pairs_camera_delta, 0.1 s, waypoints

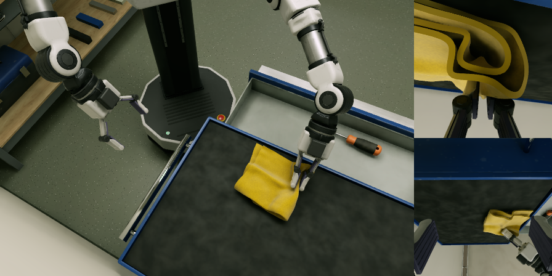R -175 -18 763, 54 60 59, 43 -80 42, 96. L 228 110 796, -27 90 34, 93 34 -15, 7. Camera 1766, -5 -48 -88

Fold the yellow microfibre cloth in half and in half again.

R: position x=+0 y=+0 z=+0 rotation rx=+0.1 ry=+0.3 rz=-0.2 grip=+1 | L: position x=+0 y=-1 z=+0 rotation rx=+0.2 ry=-0.1 rz=+0.3 grip=-2
